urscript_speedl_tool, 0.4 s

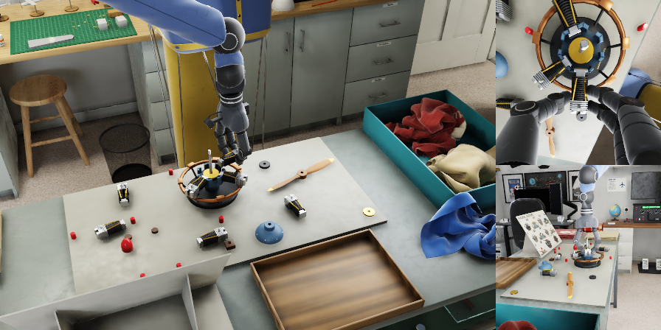R -48 899 1187, 2 100 2, -54 -1 84, 23, tips 0 -23 176, 15 22 178, -15 24 178. Base. Camera 1014, -1 62 78, 100 1 0

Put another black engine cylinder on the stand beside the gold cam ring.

speedl(in_tool([0.004, 0.000, 0.015, 0.00, -0.01, 0.01]), a=5)
rq_move(241)
set_thumb([0.000, 0.000, 0.000])
set_index([0.000, 0.000, 0.000])
set_middle([0.000, 0.000, 0.000])
set_base([0.000, 0.000, 0.000])
